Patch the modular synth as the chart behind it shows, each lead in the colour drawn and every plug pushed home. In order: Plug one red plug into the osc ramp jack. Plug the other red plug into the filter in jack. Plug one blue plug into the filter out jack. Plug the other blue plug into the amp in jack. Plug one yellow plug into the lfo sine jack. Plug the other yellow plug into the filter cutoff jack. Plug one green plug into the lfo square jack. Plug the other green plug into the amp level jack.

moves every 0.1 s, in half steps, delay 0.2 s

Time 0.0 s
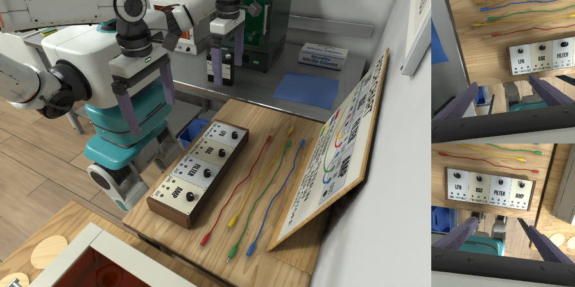C544 R455608378500600500451500413128e397532332 L505612436500600500451500413128e522564506

hold
E499490
E497467
E494440
E493426
E493434
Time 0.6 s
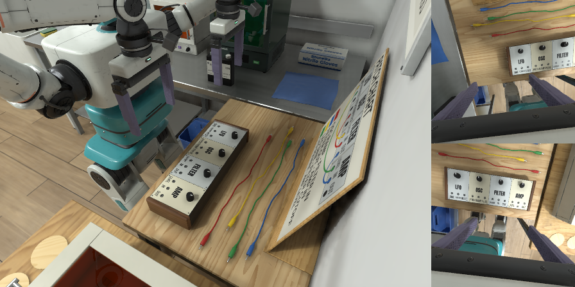C544 R455608378500600500451500413128e397532332 L505612436500600500451500413128e522564506

hold
hold
hold
hold
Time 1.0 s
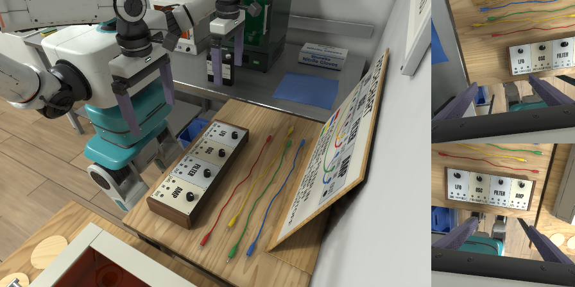C544 R455608378500600500451500413128e397532332 L505612436500600500451500413128e522564506

hold
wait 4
R500500500502504499500
R503500501506508499500e488500500
R504500502510510497500
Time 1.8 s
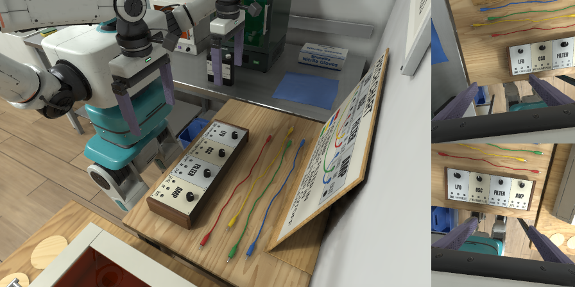C544 R455608378500600500451500413128e397532332 L505612436500600500451500413128e522564506

R504498502510512497500e478500499
R505498501511516496500e475500501
R508496502515518494500e469502499
R511494503518522492500e466504497
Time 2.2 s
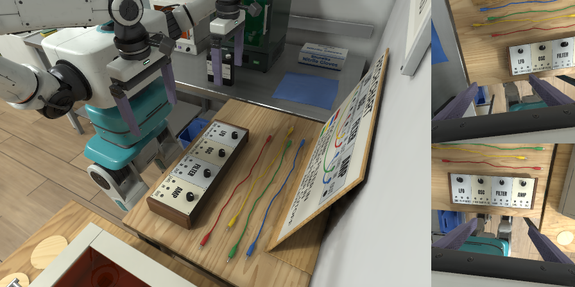C544 R456608379502600507444507418128e394532331 L505612436500600500451500413128e522564506

R514492504522524490500e461506497
R518488503524528489500e459508496
R522484501525530488500e457512497
R526480501530532487500e454514496
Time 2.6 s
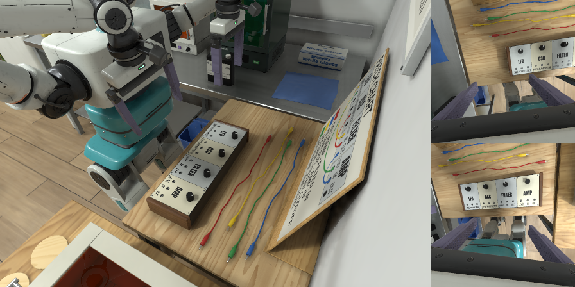C544 R459607379511597521431523431128e386533331 L505612436500600500451500413128e522564506

R530476499533534485500e450518494
R534470494537538483500e448522493
R536464491538540482500e446526494
R539456484542540480500e446530494
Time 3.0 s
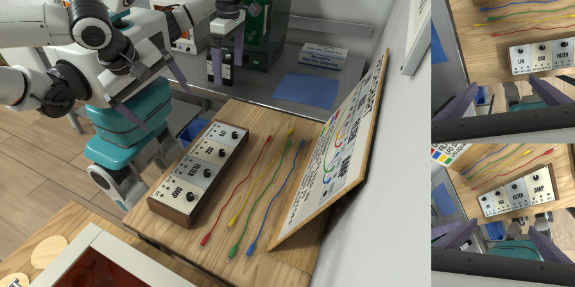C544 R465602379528588538420543458128e376536330 L505612436500600500451500413128e522564506

R542452476544542479500e448534493
R543448466546544480500e449540492
R543444459551544480500e453544490
R540444449553544479500e455548489
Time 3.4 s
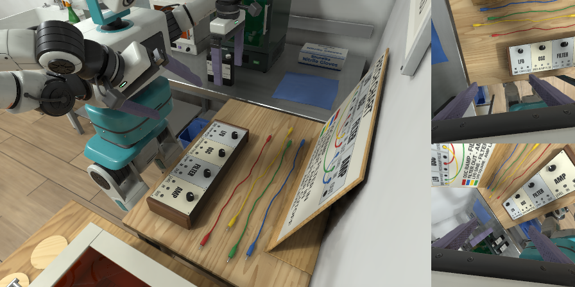C544 R473592375554567551421562501128e365543328 L505612436500600500451500413128e522564506

R537446440555544480500e459552489
R534452432557544483500
R532460424559544487500
R527470420562542487500
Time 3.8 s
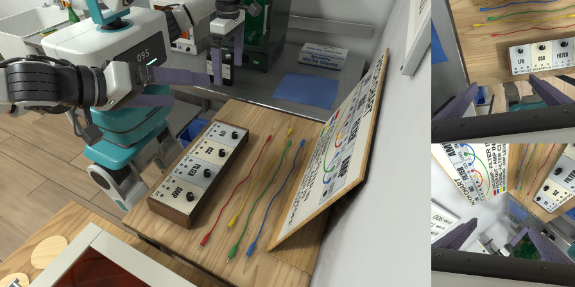C544 R481581365576540551437562546128e355553325 L505612436500600500451500413128e522564506

R525484419561542490500
R523502420561540495500
R522520423563536498500
R522538430564532502500
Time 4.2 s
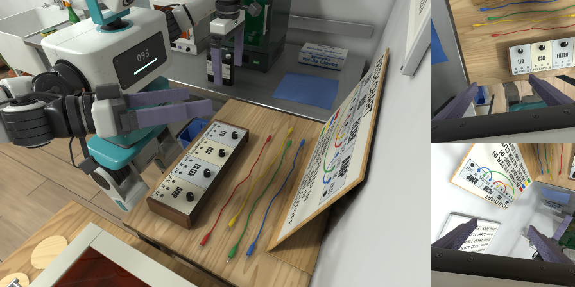C544 R488575345594509533466530589128e350568322 L505612436500600500451500413128e522564506

R523558440561530509500
R523576456559528514500
R523590473558526520500e524548477
R523600487555522524500
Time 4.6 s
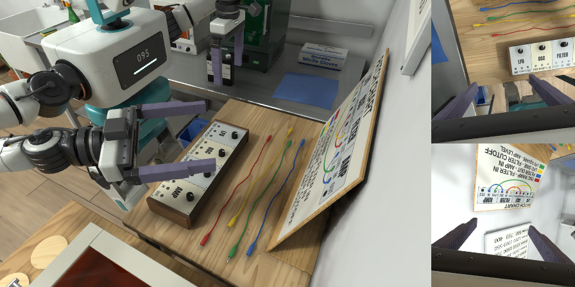C544 R493585331599503512489484598128e351580317 L505612436500600500451500413128e522564506

R523610496554522529500
R522614499557526534500e552538474 Le500502500
R522606494557530539500
R525592483556534541500e575518470
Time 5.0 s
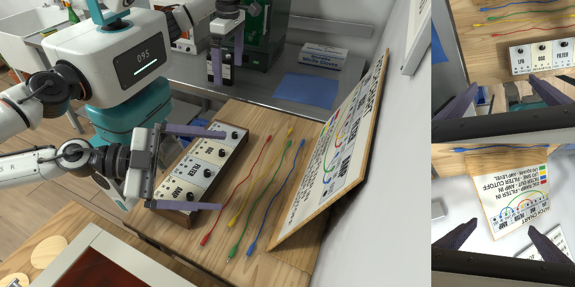C544 R498604329599517500509449585128e358590312 L505612436500600500451500413128e522564506

R523574475551538540500e579504473
R516544472544540537500e582490478
R509528479540540537500
R502516487538540538500e581472488 Le500502500
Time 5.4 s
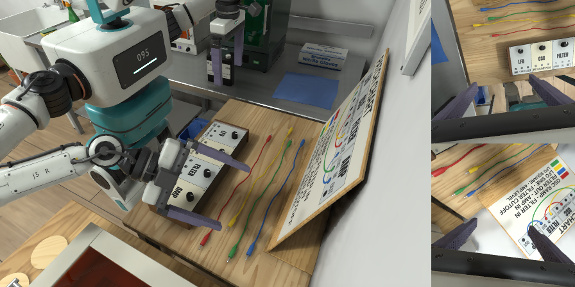C544 R503625325586550488549427547128e373595307 L505612436500600500451500413128e522564506

R494510497534538538500
R485506506529534539500e573456499
R476508514526530541500e565448504
R470506515520528539500e561446509
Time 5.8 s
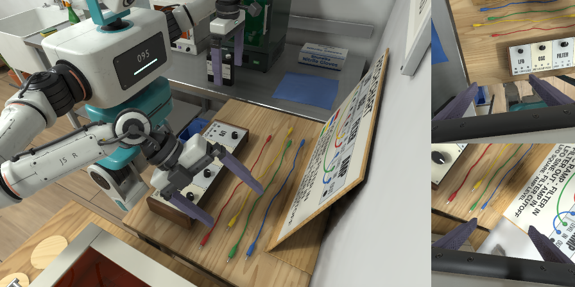C544 R503628323563576483578438510128e391590304 L505612436500600500451500413128e522564506

R466506517516528539500e555450512
R464502514512526537500e550448515
R462500510508524534500e542450517
R465496507506524531500e537450520
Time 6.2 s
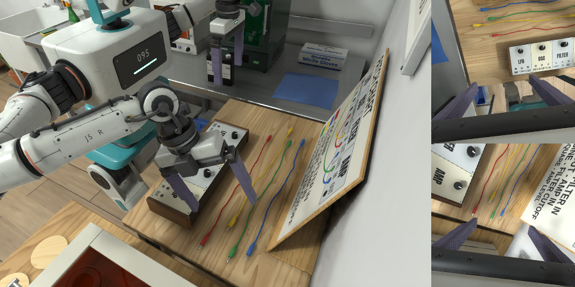C544 R497629326538591485591460486128e404578306 L505611436500600500451500413128e522564506

R465492504505524529500e531454521
R469488502502522524500e526460522
R474488499500518521500e522464518
R478488499499516519500
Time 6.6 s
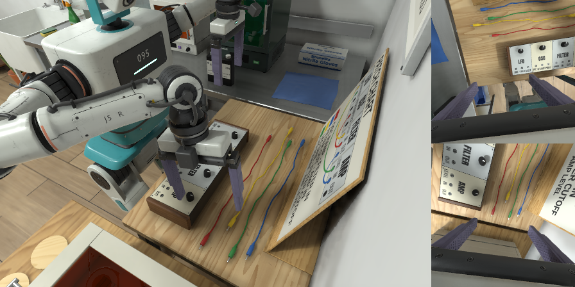C544 R489628328512598485593484467128e412568310 L505612436500600500451500413128e522564506

R481486499499514514500e513474515
R484490500499512510500
R487490498500508507500e504482511
R492492498500506504500
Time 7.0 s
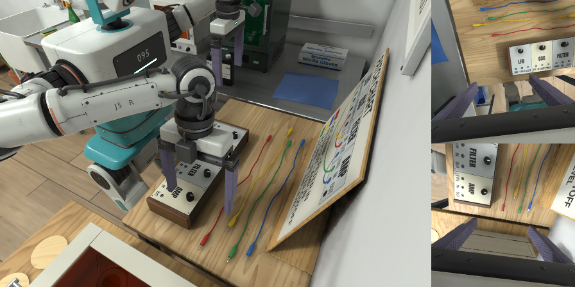C544 R484626328496599485590497456128e416561314 L505612436500600500451500413128e522564506

R497496499499504503500
hold
hold
L505506497503506501460
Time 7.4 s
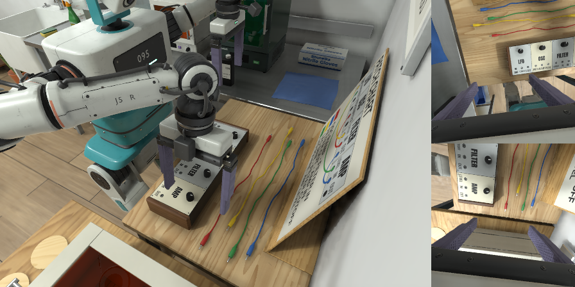C544 R482624327491598485587500451128e416559315 L505612436500600500451500413128e522564506

L511514496505514501460
L517520493511520503460
L517522490514524504500e505494472
L518524492514526504460e499484475
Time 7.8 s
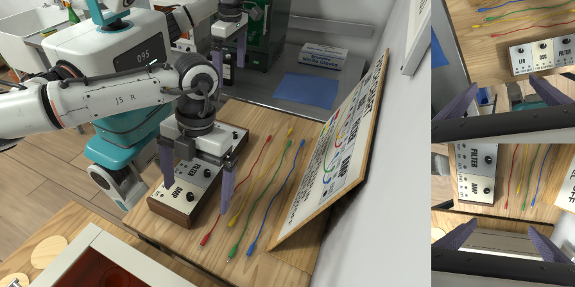C544 R482624327491598485587500451128e417559315 L506613435499600503445502416125e523565504

L518524494513526502460e499482478
L519526493513526502460e498486473
L520526491513526502480
L519524489514528504500e502496467
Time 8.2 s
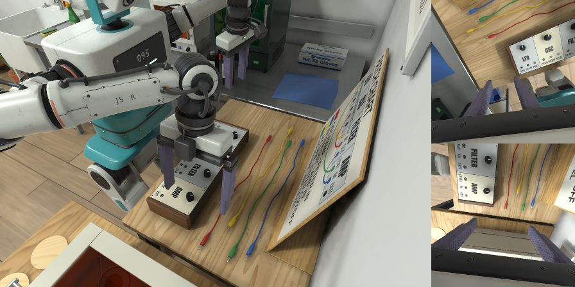C544 R483624327491598485587500451128e417559315 L510619434498599514430508429043e523563498

L517524490512528505500e496486465
L519524489511526503500e494482466
L522524490513526502500e495486464
L522524490513526502500
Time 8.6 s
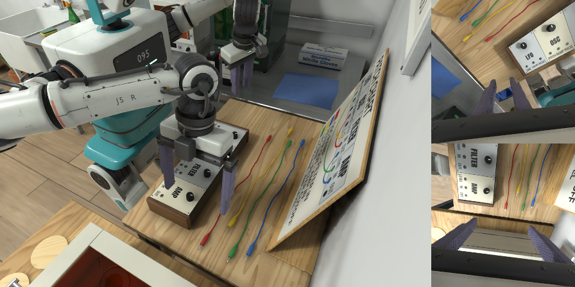C544 R483624327491598485587500451128e417559315 L514624432498597523418511444034e523561491

L521526488513526502500
L521526488513526502500e497500458
L521526488513528502500e490490459
L522522490514528504500
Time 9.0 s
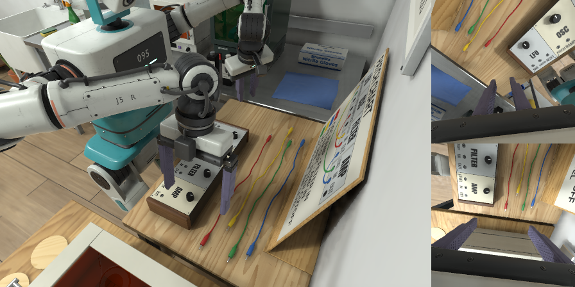C544 R483624327491598485587500451128e417559315 L519630429502594534407514465034e523561482

L522522490512526505500e492498463
L525524490511526503500e488492463
L525522490513526502500
L525524490513526502500
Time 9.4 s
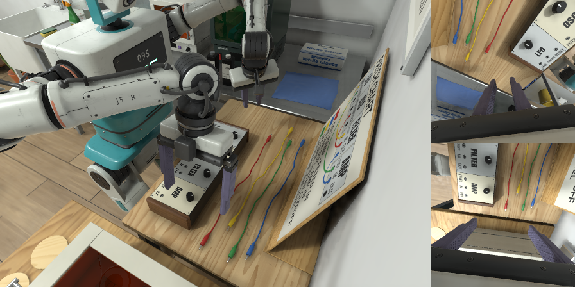C544 R483624327491598485587500451128e417559315 L524635427506590542402513486034e522560473

L526526492513528502500
L526526492513528502500
L525524490513526502500
L524524489514526504500
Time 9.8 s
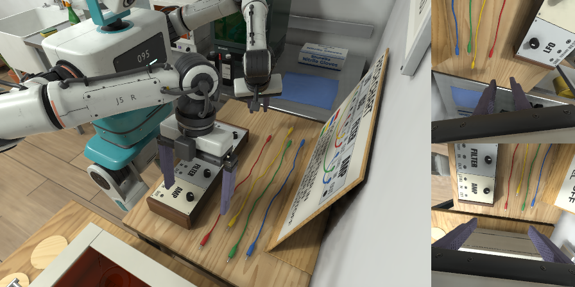C544 R483624327491598485587500451128e417559315 L529640425513587548401512505034e521563465

L524526489512526505500e494514469
L525526488511528503500
L524524489513528502500
L521522488513524502500
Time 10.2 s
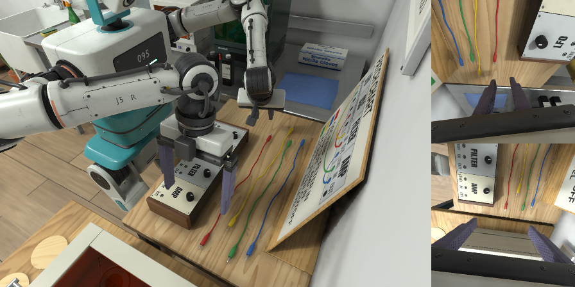C544 R483624327491598485587500451128e417559315 L535646423521582554404506528034e520567458

L520518491510522501500
L515514494507518500500
L509510495505512501500
hold
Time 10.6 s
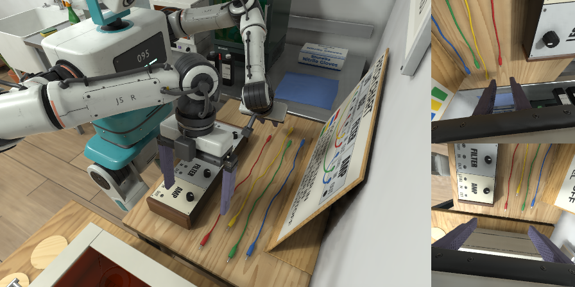C544 R483624327491598485587500451128e417559315 L539650420530577556411501545034e519571453

L502502499500502500500
hold
hold
L500510500500500500494
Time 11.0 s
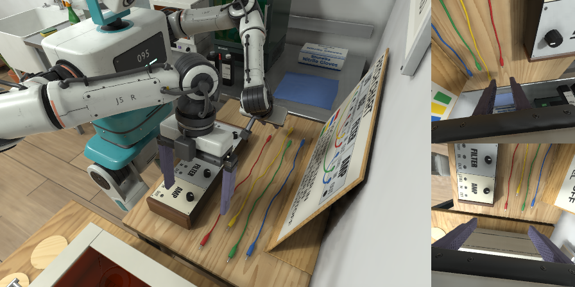C544 R483624327491598485587500451128e417559315 L540651420532576556413500549034e518572452

L500524500
L499538503500502500500
L500544504500504500504
L499544505
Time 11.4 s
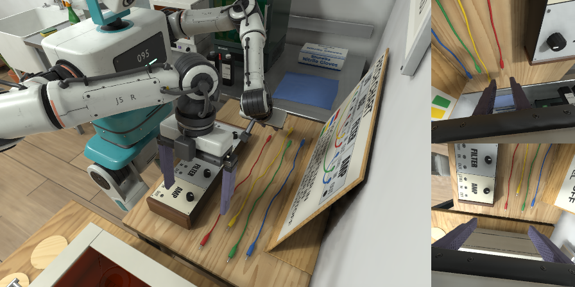C544 R483624327491598485587500451128e417559315 L540655420532576556413500549034e518573451

L498538501e500514496
L500530500498502501500
L500522500
L500512500
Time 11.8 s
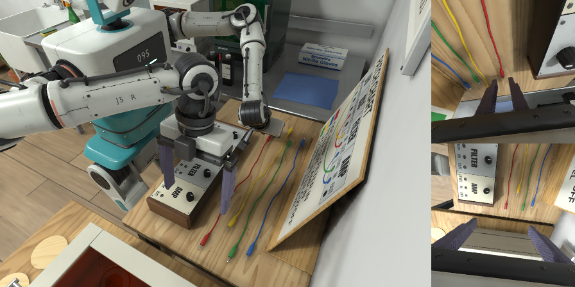C544 R483624327491598485587500451128e417559315 L540664421533576556414500551028e519578450

hold
hold
hold
L500506500
L500514500
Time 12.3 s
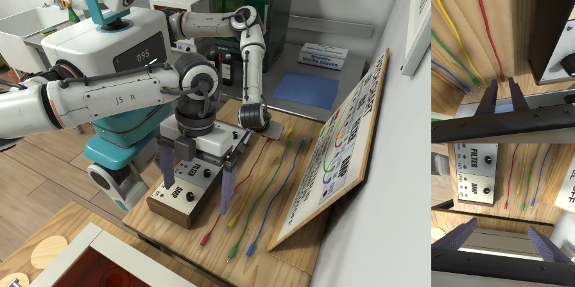C544 R483624327491598485587500451128e417559315 L540666421533577555414500551028e519579450

L500516500
L500514500
hold
L500504500
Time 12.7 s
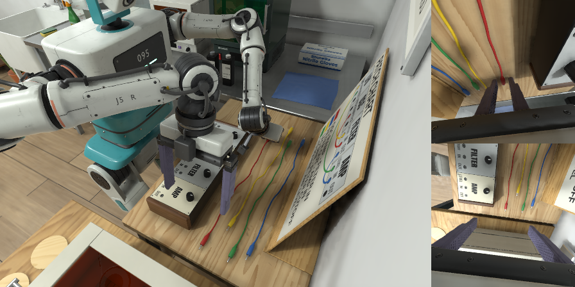C544 R483624327491598485587500451128e417559315 L540668421533577555414500551028e519581450

hold
L500504500500500500500
L500504500500500500472
hold
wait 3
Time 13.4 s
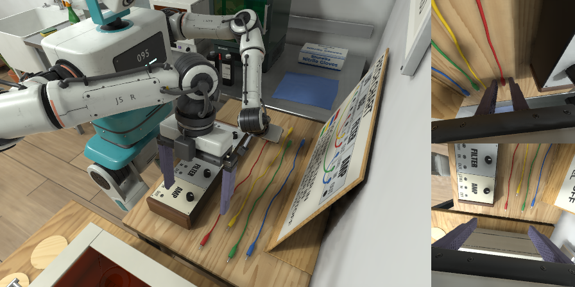C544 R482624327491598485587500451128e417559315 L540669421533576556414500551028e519581449

hold
hold
hold
R500504500498500501460 L502488499
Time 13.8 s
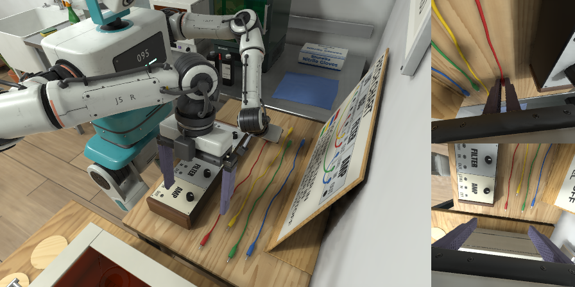C544 R482624327491598485587500451128e417559315 L540669420533576555414500551010e519581449

R500508500497500502460 L501474497
R501512497495500503460 L496464493497500499500
R501514497493500504460 L494462490494498501500
R502516499493500504460 L493468488486494504500
R502516499493500504460 L493478488478492506500
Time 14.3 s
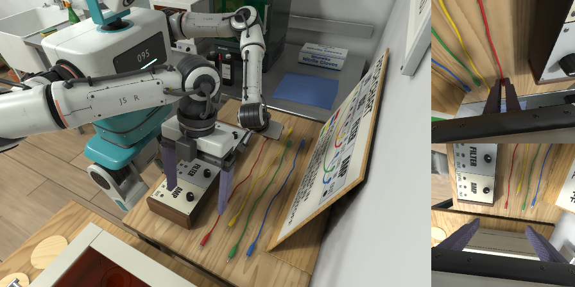C544 R483625327490598482587500451105e418559316 L540664420533577555414501551010e519579450

R502516499493500504460 L492482486476492507500e513474539
R499516498493500504472 L491482484476492507500
R499516498495500503500 L492482486476492507500
R500518500495500503500 L492484486476492507500
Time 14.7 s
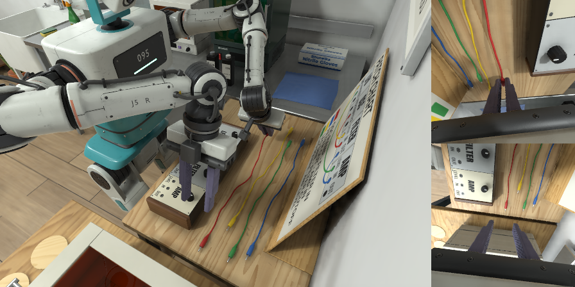C544 R483629327487597477587500451040e421559317 L538659417528585544412505547010e521573457

R501516502493500504500 L494484485473492506500
R500514500493500504500 L494486485473492506500
R500514500493500504500 L491486484476492507500
R502516499493500504500 L491486484476492507500
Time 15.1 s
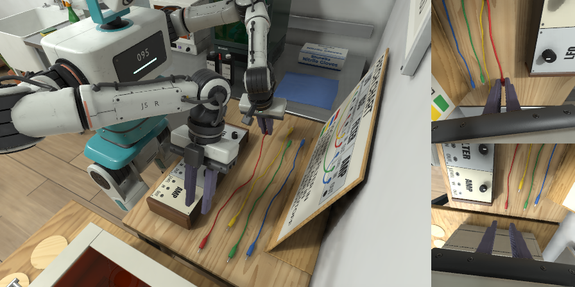C544 R483633327484595473587500451030e424559318 L536655414522593529409509540010e524570466

R502516499493500504500 L493486483475492505500
R502514499493500504500 L494488485475492505500e503494542
R502516499493500504500 L492488486476492507500
R501518497493500504500e515500510 L492490486474492508500
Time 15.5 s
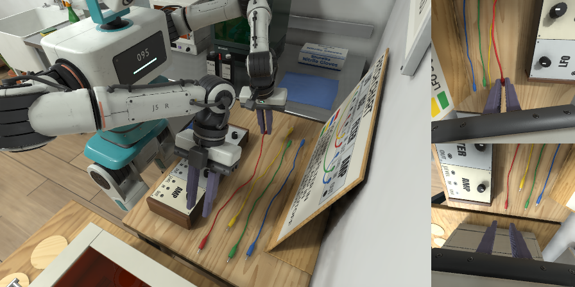C544 R483636327481593468587500451030e427560319 L535652410517598512406512532010e526570475

R502516499493500504500 L494488485474492508500
R502514499493500504500 L492488486476492507500
R501516497495500503500 L489490485475492505500
R501516497495500503500 L489490485475492505500
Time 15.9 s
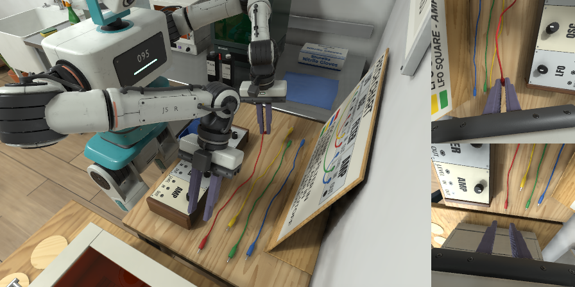C544 R483639326479590463587500451030e431561321 L533649407512599494404513524010e527570485

R501514497493500504500 L490488487476492507500
R502514499493500504500 L492488486474492508500
R500514500493500504500 L492490486473492506500
R500514500493502504500 L492490486475492505500
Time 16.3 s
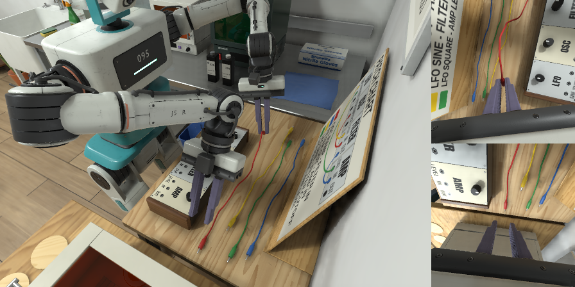C544 R483643326476588459587500450030e434562323 L531647404509597477402513516010e527572494

R503514501492502502500 L492490486475492505500
R503514501493500504500 L490492487476494507500e494512538
R502514499493500504500 L493492488476494507500
R501514497493500504500 L492490486473492506500
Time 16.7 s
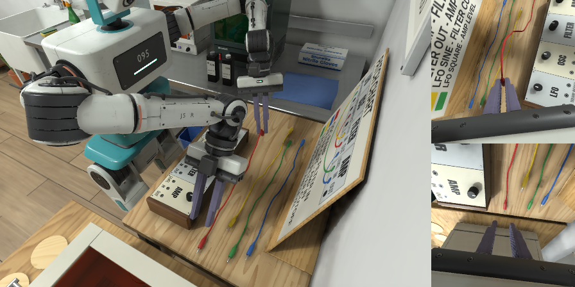C544 R484646326473585454586500450030e438564325 L529644401507591459401511507010e526576503

R501514497493500504500 L492492486473492506500
R500514500495500503500 L493492488475492505500
R500516500495500503500 L493492488476492507500
R499516498493500504500 L493494488476492507500
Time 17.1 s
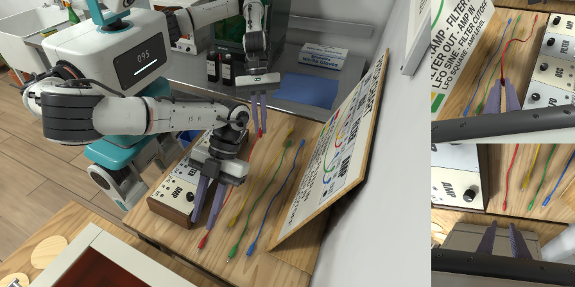C544 R484649325471581450586500450030e442566327 L528643398506582443400507500010e525580511

R500514500493500504500 L494494490475492505500
R503512501495500503500 L495494491480494505500
R502510499497500502500 L496496493484496505500
R501508497497500502500 L497498495489496502500
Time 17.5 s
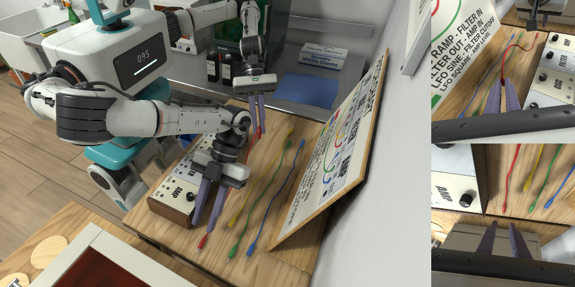C544 R484652325468578446586500449030e445568329 L526641395507571430400502493010e523585518

L496498498494498501500
hold
L500500500
hold
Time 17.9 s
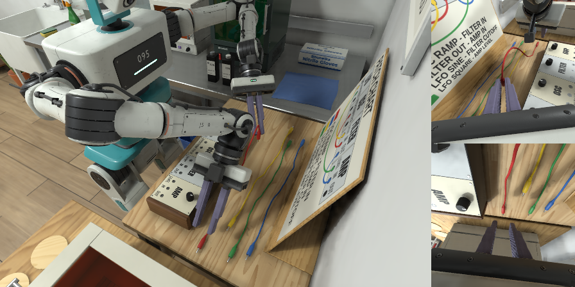C544 R484654325467576444586500449030e447570330 L526640394507564424400500490010e522587520

hold
hold
R497506499500498500503
R494514497e498498497
R492522493500496500500
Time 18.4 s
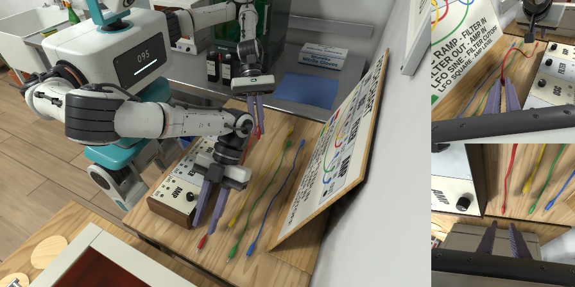C544 R484654325467576444586500449030e447570330 L525640394507564424400499490010e522587520

R492526493500494500500
R492530493500494500495
R494528494500496500500
R496530498500496500500
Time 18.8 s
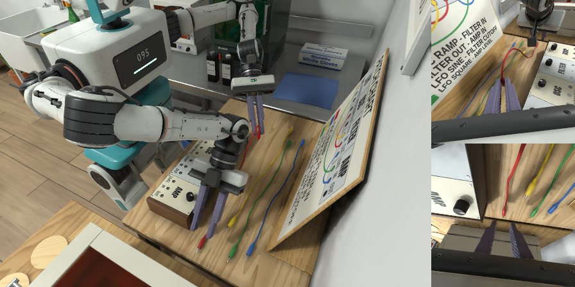C544 R483657324469576443588500452033e446571329 L526640394507564424400500490010e522587520

R499530498500496500500
R502528499
R502524499
R500518500
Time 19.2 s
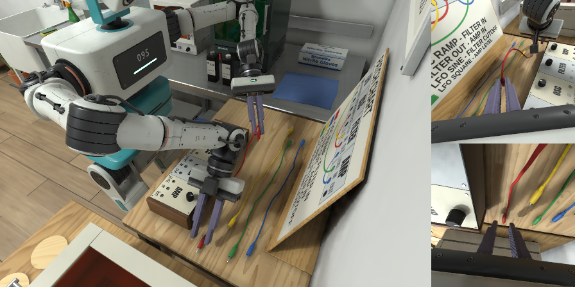C544 R482664323470576442589500455028e447574328 L526640394507564424400500490010e522587520

R500512500
hold
hold
hold
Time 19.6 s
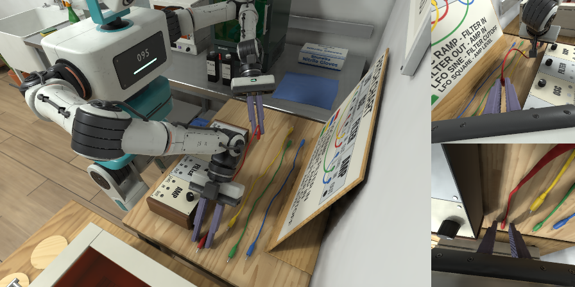C544 R482668323471576442589500455028e448577329 L526640394507564424400500490010e522587520

R500502500502500499472
hold
hold
hold
hold
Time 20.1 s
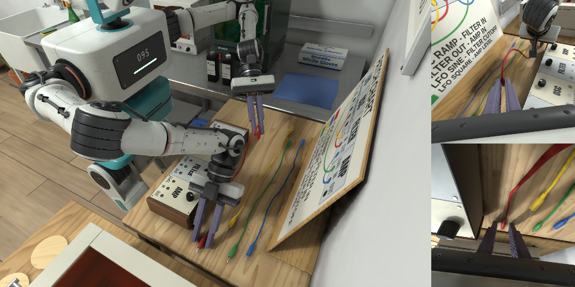C544 R482669323471576442589500455028e448577328 L525640394507564424400500490010e522587520

hold
hold
hold
hold
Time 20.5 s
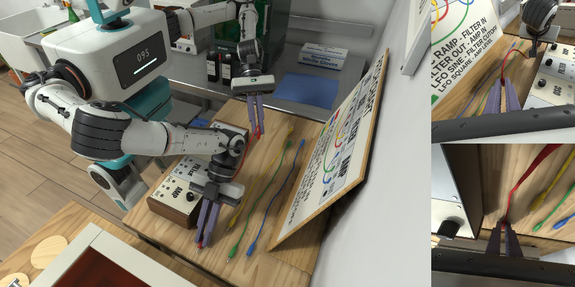C544 R482669323471577443589500455010e448577329 L526640394507564424400500490010e522587520

hold
R498488501
R500472504e498478504 L501498497501498502500
R502462508502502499500 L499496494502498503500
R504460511503504498500 L498494492505498504500
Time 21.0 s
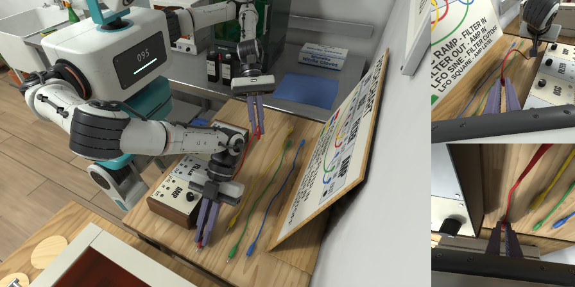C544 R482667323471577443589500455010e447576328 L526641394507565424400499490010e522587520

R507464512509508492500 L499496491505498504500
R507472512514512488500 L498496492503496505500
R507474512515514487500 L496496493502498503500
R508474514517516486500 L496496493502498503500
